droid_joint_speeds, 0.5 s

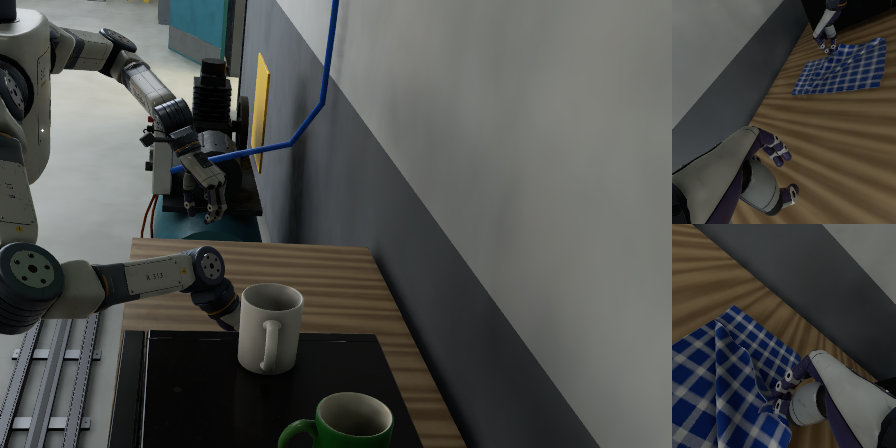R joints 25 58 -51 109 25 -57 55, 510 -298 58, 0 -1 -100, 100 -3 0, 0, tips 14 35 125, 24 49 125, 8 49 126, -11 43 56, -22 42 51. L joints 66 65 -90 128 47 -46 34, 434 172 154, 0 1 -100, -76 65 0, 32, tips 15 -23 124, 24 -70 125, 6 -70 125, -10 -40 66, -22 -39 59. Torso joints 834. Base. Camera 337 -1546 860, 21 90 -38, 98 -18 12

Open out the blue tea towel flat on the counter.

[0.00, 0.01, 0.00, -0.07, 0.06, 0.11, -0.08, 1.00, 0.000, 0.000, 0.000, 0.000, 0.000, 0.000, 0.000, 0.000, 0.000, 0.000, 0.000, 0.000, 0.000, 0.000, 0.000, 0.00, 0.00, 0.00, 0.00, 0.00, 0.00, 0.00, 0.67, 0.000, 0.000, 0.000, 0.000, 0.000, 0.000, 0.000, 0.000, 0.000, 0.000, 0.000, 0.000, 0.000, 0.000, 0.000, 0.000, 0.000, 0.000, 0.000]
